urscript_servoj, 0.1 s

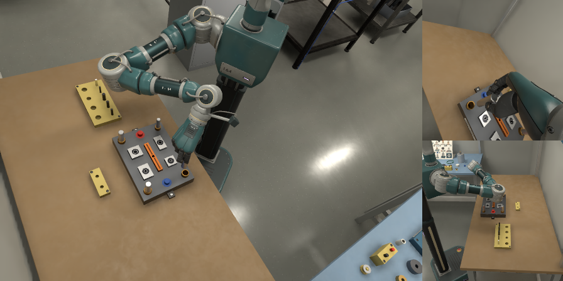R joints 71 32 -74 129 42 -107 88, 453 -11 162, 2 0 -100, 100 -8 2, 12, tips 15 32 125, 24 59 126, 7 59 125, -10 42 56, -22 42 51. Torso joints 731. Base. Camera 934 80 980, -58 -4 -81, -37 91 21
servoj([1.2442, 0.5544, -1.2961, 2.2593, 0.7257, -1.8644, 1.5405])
rq_move(223)
set_thumb([0.015, 0.032, 0.125])
set_index([0.024, 0.059, 0.126])
set_middle([0.007, 0.059, 0.125])
set_ring([-0.010, 0.042, 0.056])
set_little([-0.022, 0.042, 0.051])
set_torso([0.731])
set_base([0.000, 0.000, 0.0000])

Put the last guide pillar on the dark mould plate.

servoj([1.2512, 0.5197, -1.3764, 2.2349, 0.6921, -1.8448, 1.6084])
rq_move(255)
set_thumb([0.017, 0.047, 0.120])
set_index([0.022, 0.050, 0.123])
set_middle([0.006, 0.053, 0.122])
set_ring([-0.011, 0.042, 0.056])
set_little([-0.021, 0.042, 0.050])
set_torso([0.730])
set_base([0.000, 0.000, 0.0001])
